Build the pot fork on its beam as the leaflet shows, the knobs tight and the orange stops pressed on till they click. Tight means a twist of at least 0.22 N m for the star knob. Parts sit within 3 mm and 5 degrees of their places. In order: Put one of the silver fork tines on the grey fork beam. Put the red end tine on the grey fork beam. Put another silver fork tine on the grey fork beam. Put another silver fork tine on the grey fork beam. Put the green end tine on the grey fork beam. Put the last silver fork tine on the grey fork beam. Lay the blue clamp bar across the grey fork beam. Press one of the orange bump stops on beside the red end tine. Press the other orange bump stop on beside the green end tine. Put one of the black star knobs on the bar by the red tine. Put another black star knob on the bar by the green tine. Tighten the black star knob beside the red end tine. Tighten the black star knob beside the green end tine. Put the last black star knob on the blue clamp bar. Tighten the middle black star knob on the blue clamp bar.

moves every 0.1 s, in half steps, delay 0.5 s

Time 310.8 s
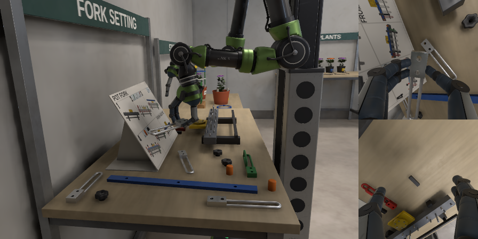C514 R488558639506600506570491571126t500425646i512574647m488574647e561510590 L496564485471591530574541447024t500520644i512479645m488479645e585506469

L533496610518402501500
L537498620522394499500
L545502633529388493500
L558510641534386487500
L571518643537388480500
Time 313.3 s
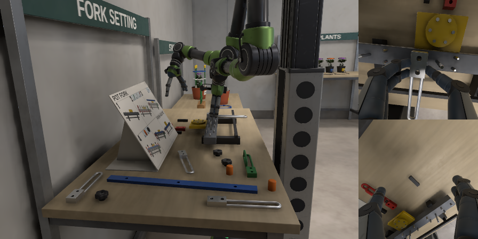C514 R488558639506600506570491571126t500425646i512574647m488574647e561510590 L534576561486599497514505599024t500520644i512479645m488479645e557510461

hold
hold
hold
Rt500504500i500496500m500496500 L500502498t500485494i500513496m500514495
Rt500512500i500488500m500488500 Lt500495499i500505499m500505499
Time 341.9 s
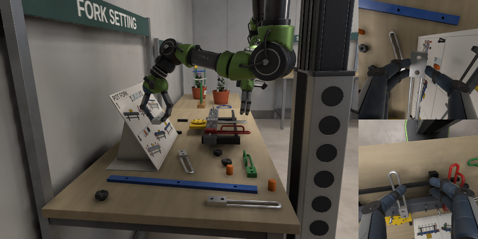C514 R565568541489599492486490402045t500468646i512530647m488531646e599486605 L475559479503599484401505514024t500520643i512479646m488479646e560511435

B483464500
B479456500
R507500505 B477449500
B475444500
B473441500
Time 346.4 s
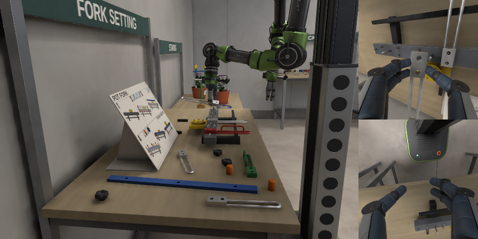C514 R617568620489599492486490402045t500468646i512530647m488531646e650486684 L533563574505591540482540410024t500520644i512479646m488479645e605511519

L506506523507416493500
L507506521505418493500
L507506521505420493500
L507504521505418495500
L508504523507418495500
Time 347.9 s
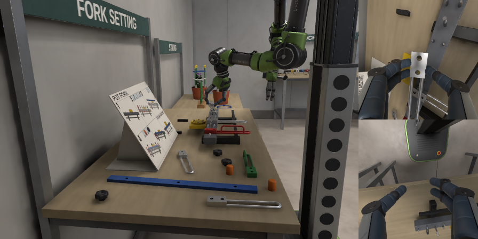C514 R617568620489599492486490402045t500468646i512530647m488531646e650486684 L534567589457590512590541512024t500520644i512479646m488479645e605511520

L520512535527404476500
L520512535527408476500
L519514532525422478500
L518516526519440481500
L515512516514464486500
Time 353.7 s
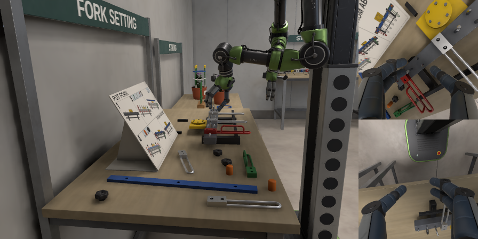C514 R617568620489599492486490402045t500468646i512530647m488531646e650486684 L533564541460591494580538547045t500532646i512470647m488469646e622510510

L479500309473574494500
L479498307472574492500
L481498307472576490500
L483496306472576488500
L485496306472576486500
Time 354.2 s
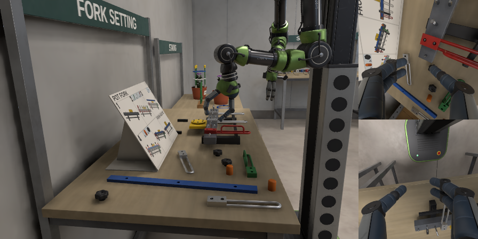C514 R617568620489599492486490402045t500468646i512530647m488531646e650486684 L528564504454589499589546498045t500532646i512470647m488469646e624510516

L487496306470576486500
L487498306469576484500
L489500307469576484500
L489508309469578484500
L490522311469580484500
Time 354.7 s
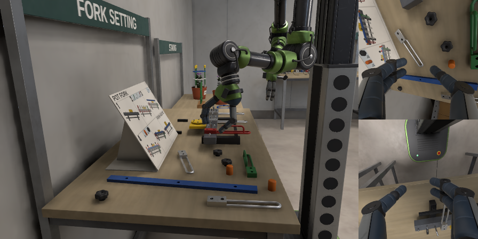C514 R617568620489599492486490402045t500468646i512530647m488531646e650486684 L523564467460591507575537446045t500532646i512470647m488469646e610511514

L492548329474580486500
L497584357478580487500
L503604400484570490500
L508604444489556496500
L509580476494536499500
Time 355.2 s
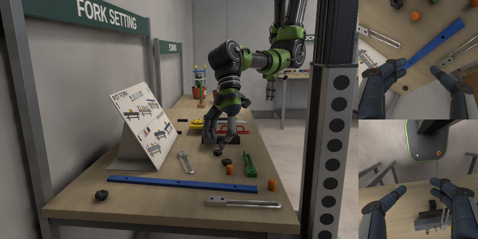C514 R617568620489599492486490402045t500468646i512530647m488531646e650486684 L521565429474596508538518409045t500532646i512470647m488469646e594508500

L507548495496520501500
L504520499
hold
hold
hold
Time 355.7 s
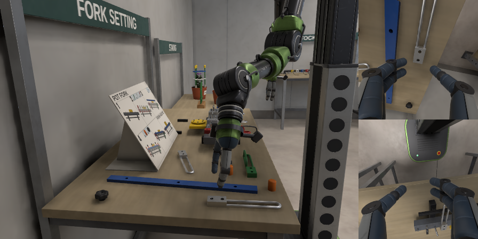C514 R617568619489599492486490402045t500468646i512530647m488531646e650486684 L520582405485599508492507401045t500532646i512470647m488469646e584501483

hold
hold
L502498502
L503498504
hold
hold
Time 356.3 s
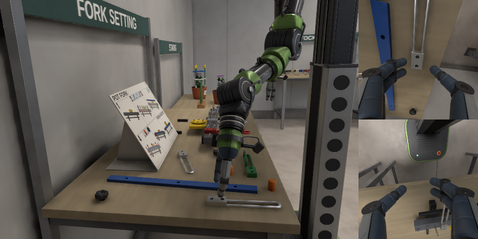C514 R617568619489599492486490402045t500468646i512530647m488531646e650486684 L521586405485599507486505401045t500532646i512470647m488469646e583500481

hold
L503512504
L503526506
L503544506
L503554506
L503552504
L502540502
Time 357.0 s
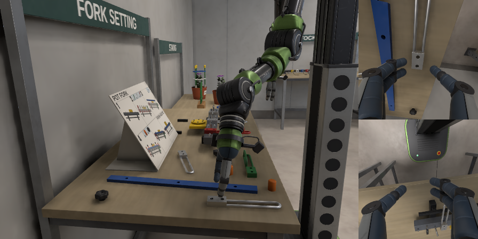C514 R617568619489599492486490402045t500468646i512530647m488531646e650486684 L521586405485599507486505401045t500532646i512470647m488469646e583501481

L502524502
hold
hold
L503504504t500501500
hold
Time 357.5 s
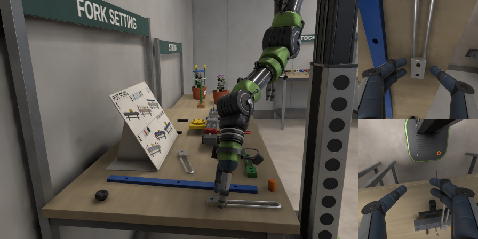C514 R617568619489599492486490402045t500468646i512530647m488531646e650486684 L521595406485599507486505401045t500532646i512470647m488469646e581499478

Lt500501500
Lt500492500i500508500m500508500
Lt500498500i500502500m500501500
Lt500490498i500508499m500507499
Lt500480493i500514496m500514496
Lt500474490i500520494m500520494
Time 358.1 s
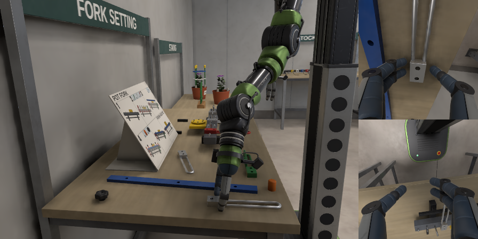C514 R617568620489599492486490402045t500468646i512530647m488531646e650486684 L521597406485599507486504401044t500531645i512470647m488469646e579497477

Lt500479492m500517495
L502486500t500481493i500519494m500517495
L502460500t500483494i500517495m500515496
L503422504t500488496i500513496m500512497
L503384510m500511497
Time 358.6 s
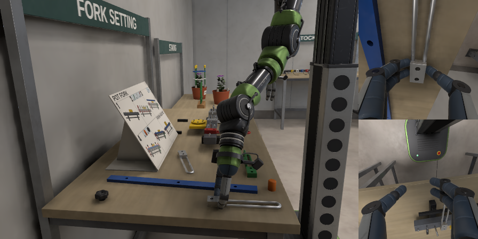C514 R617568619489599492486490402045t500468646i512530647m488531646e650486684 L521597406485599507486505401025t500520643i512478645m488478645e579497477

L505364534t500486496i500513496m500512497
L506366568t500483494i500515495m500514496
L510392606t500481492i500517494m500516494
L512424636t500480491m500517494
L513456654t500479491i500519493m500518494
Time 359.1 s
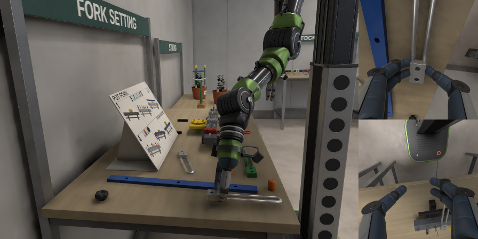C514 R616568619489599492486490401045t500468646i512530647m488531646e650486684 L521591406485599507486505401025t500520643i512479646m488478645e582499480

L515478664
L515492668
L515498668
L515500668502502500500
L515500666
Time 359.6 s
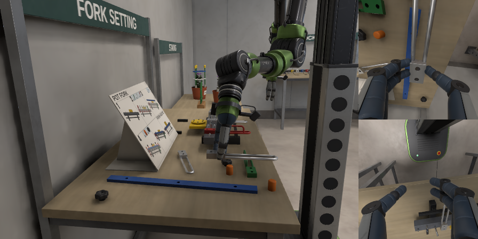C514 R617568619489599492486490402045t500468646i512530647m488531646e650486684 L522568423485599507486504401024t500520643i512479646m488479646e593507496

L515500666
L515500666
L515502666
L515502666
L513502666
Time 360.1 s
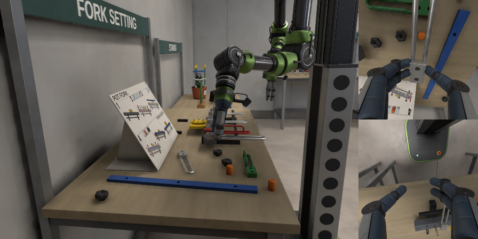C514 R617568620489599492486490402045t500468646i512530647m488531646e650486684 L525567456485599507486504401024t500520643i512479646m488479646e608511513

L513500666502502500500
L513502666
L515502666
L515506664
L512510662
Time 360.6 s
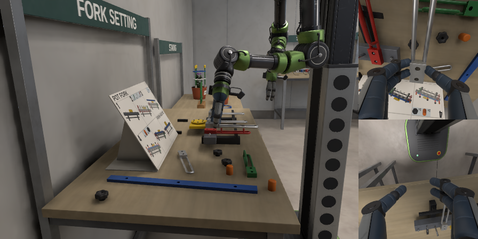C514 R617568620489599492486490402045t500468646i512530647m488531646e650486684 L527567489485599507485504401024t500520643i512479646m488479646e622510517

L511522638
L507536602
L507538560
L502528528
hold
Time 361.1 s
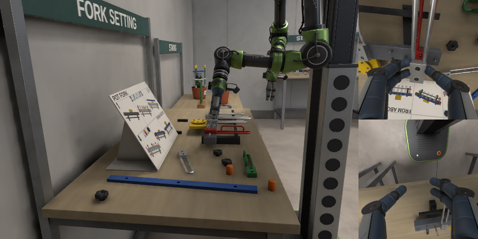C514 R617568620489599492486490402045t500468646i512530647m488531646e650486684 L530567522485599507485504401024t500520643i512479646m488479646e624510511

hold
L502500500
hold
L502500500
L504508499
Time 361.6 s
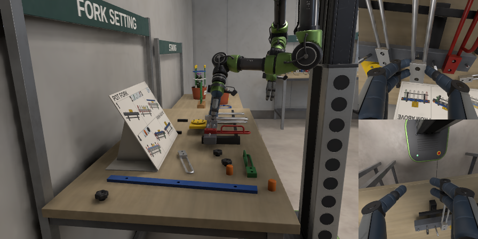C514 R617568620489599492486490402045t500468646i512530647m488531646e650486684 L531573539485599507485505401024t500520643i512479646m488479646e617511511

L504518501
L506528501502500500500
L504532501
L504532499
L502530500
L502526498
L502524500
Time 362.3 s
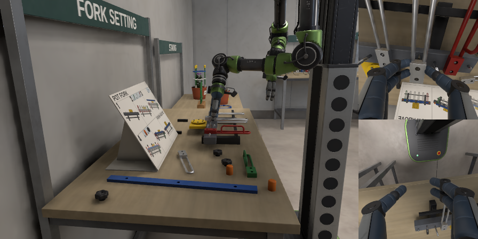C514 R617568620489599492486490402045t500468646i512530647m488531646e650486684 L531574539485599507485505401024t500520643i512479646m488479646e617511511

L502516500
hold
hold
hold
Lt500490496i500510497m500510497
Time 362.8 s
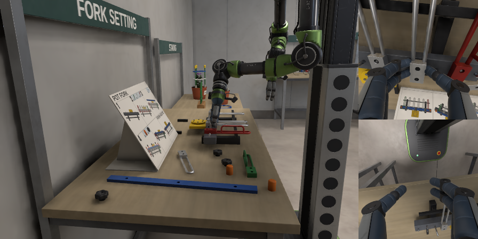C514 R617568620489599492486490402045t500468646i512530647m488531646e650486684 L532581540485599508485506401024t500520643i512479646m488479646e617511511

Lt500501500i500501500m500501500
Lt500501500i500499500m500499500
Lt500502500i500497500m500497500
Lt500503500i500496500m500496500
Lt500507501i500493500m500493500
Lt500509502i500492501
Lt500511503i500491501m500495501
Lt500512503i500496501
Lt500512503
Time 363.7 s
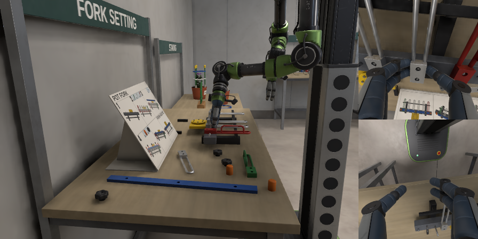C514 R617568620489599492486490402045t500468646i512530647m488531646e650486684 L532582540485599508485506401028t500522643i512477646m488477646e617511511

L501490494t500512502i500501500
L499464494502498500500t500511502
L506436473502490500500t500508501
L517414437502478498500t500498500
L532422394499460494500t500494499
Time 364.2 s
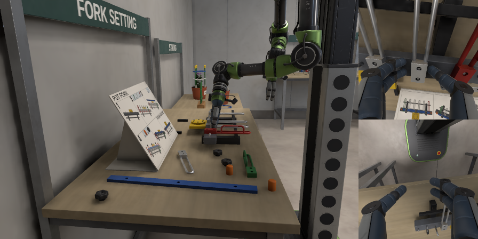C514 R617568620488599492486490402045t500468646i512530647m488531646e650486684 L532582540485599508485506401042t500528645i512468647m488470647e617511511

L544446360499444490500t500493499
L547472341499428490500
L545490329499416492500
L542500326499408494500
L538502324498402498500
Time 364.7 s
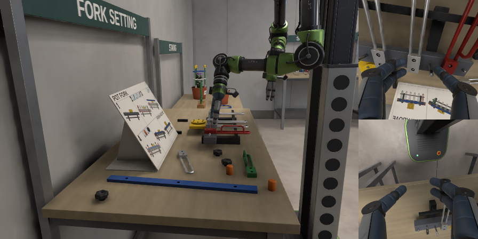C514 R617568620489599492486490402045t500468646i512530647m488531646e650486684 L533572535485599508491507401051t500538646i512469647m488470647e619511510

L536502325496400503500
L534502323493398505500
L534504323491400505500
L534510323491404505500
L534532337490414503500
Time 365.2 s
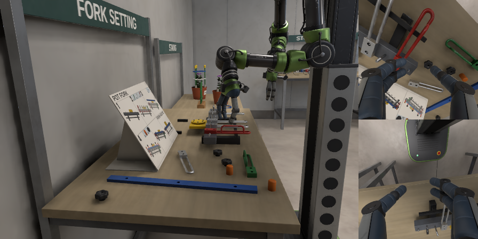C514 R617568620489599492486490402045t500468646i512530647m488531646e650486684 L541567503488599502542507410046t500532646i512469647m488470647e626510513

L532568362492426499500
L527592401495446497500
L517598441497466496500
L510576472500482498500
L503546491
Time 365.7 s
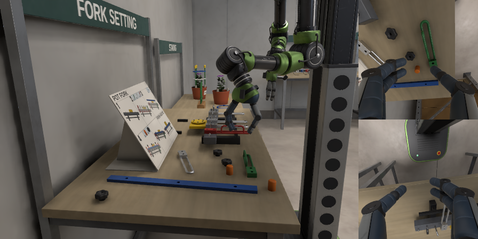C514 R617568620489599492486490402045t500468646i512530647m488531646e650486684 L548568468487599490590507456046t500532646i512469647m488470647e619511518

L502520500
hold
hold
hold
L502514500
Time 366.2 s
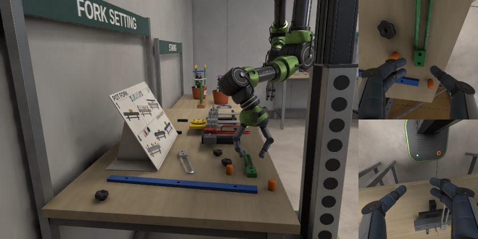C514 R617568619489599492486490402045t500468646i512530647m488531646e650486684 L552584452492599485599505485046t500532646i512469647m488470647e607511512

L502528500
L502546502
L502554502
L502554502
L502544500
L500528500
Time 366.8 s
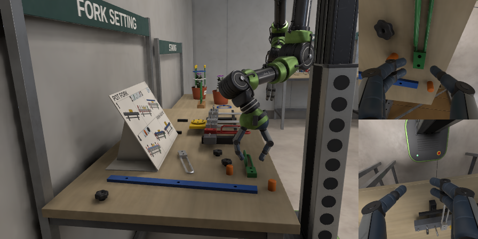C514 R617568620489599492486490402045t500468646i512530647m488531646e650486684 L552586452493599485599505486046t500532646i512469647m488470647e607511512

L500512500
hold
hold
hold
Lt500492500i500508500m500509500
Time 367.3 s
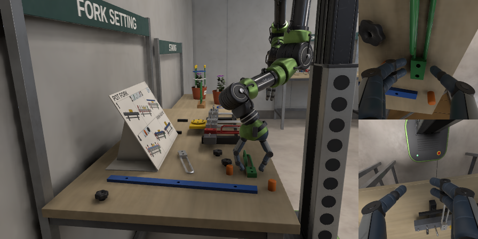C514 R617568620489599492486490402045t500468646i512530647m488531646e650486684 L552596452493599485599505486046t500532646i512469647m488470647e605511510

Lt500489500i500512500m500511500
Lt500497500i500501500m500501500
Lt500492498i500505498m500505498
Lt500484495i500511496m500512496
Lt500475491i500520494m500521494
Lt500477491i500518495m500519494
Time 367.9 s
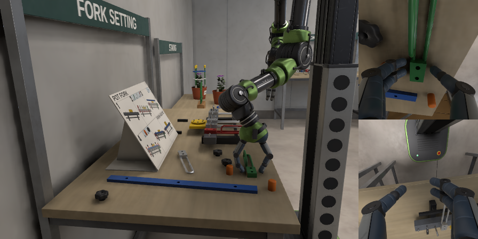C514 R617568620489599492486490402045t500468646i512530647m488531646e650486684 L552597452493599485599504486044t500532645i512470647m488471647e604511510

hold
L500488500
L502462498498502500500
L500422500496504503500t500481493i500515495m500516495
L499382506495506505500t500486495i500511496m500512496
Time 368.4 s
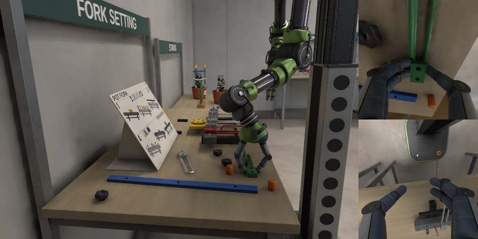C514 R617568620489599492486490402045t500468646i512530647m488531646e650486684 L552597452493599485599505486024t500521644i512480645m488480646e604511510

L496362529495512507500t500485495i500512496m500513496
L493360558495522509500t500483494i500514495m500515495
L490380595500536510500t500480492i500516494m500517494
L489408625503548510500t500479492i500517494
L490438647507558507500
L494462659511564504500t500480492
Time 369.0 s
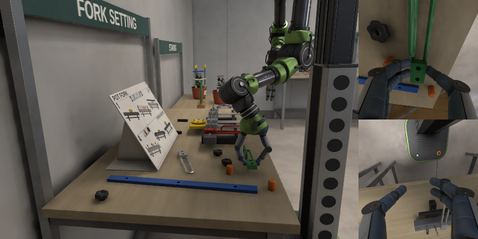C514 R617568619489599492486490402045t500468646i512530647m488531646e650486684 L552588452491598483599506484024t500521644i512479646m488480646e608511512

L498480662512566502500
L501492664514568500500
L499498666514570498500
L495502667514570498500
L491502667514570500500
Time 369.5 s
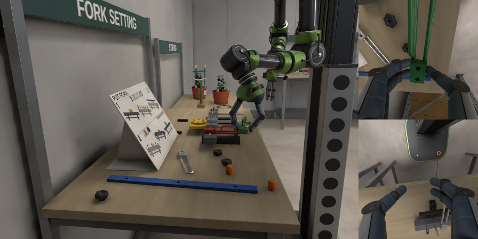C514 R617568620489599492486490402045t500468646i512530647m488531646e650486684 L549565470482597486591512461024t500521644i512479646m488480646e622510519

L487504668512568500500
L483504668510564500500
L479504669509558503500
L477504667509552503500
L477502667509548505500
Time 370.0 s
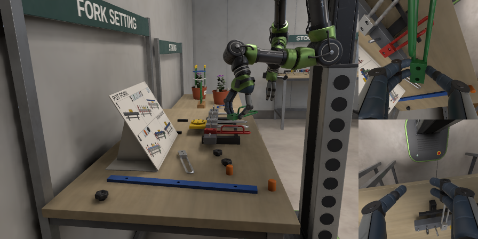C514 R617568620489599492486490402045t500468646i512530647m488531646e650486684 L548563504479598502564516425024t500521644i512479646m488480646e634508514

L477502669507544503500
L477502669505538505500
L479502669505532503500
L481500671503528504500
L485500670501524504500
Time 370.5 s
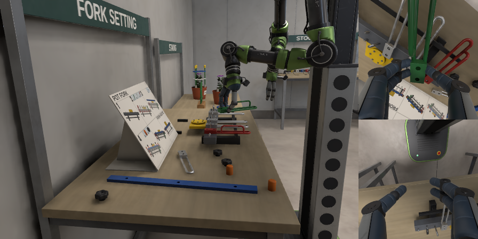C514 R617568620489599492486490402045t500468646i512530647m488531646e650486684 L544563537482597516527520406024t500521644i512479646m488480646e626509507

L490500671499522504500
L494502671497518505500
L499506670494516503500
L509514665490514501500
L522524658484512500500t500481493
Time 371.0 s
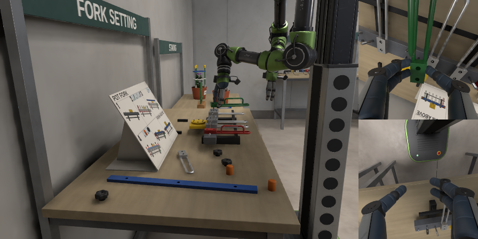C514 R617568620489599492486490402045t500468646i512530647m488531646e650486684 L539564571484596522502523403024t500521644i512479646m488480646e610511516

L532534633480510501500
L538542593478506501500
L536536549482504501500
L523522519
hold
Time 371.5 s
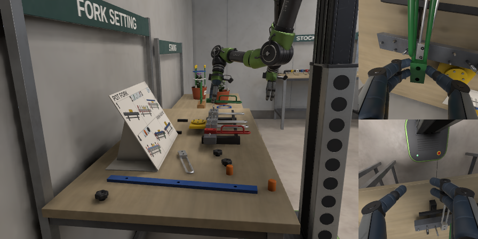C514 R617568620489599492486490402045t500468646i512530647m488531646e650486684 L538565605485597520489519402024t500521644i512479646m488480646e595507538

hold
hold
hold
L502508500500500498500
L502516500499500496500
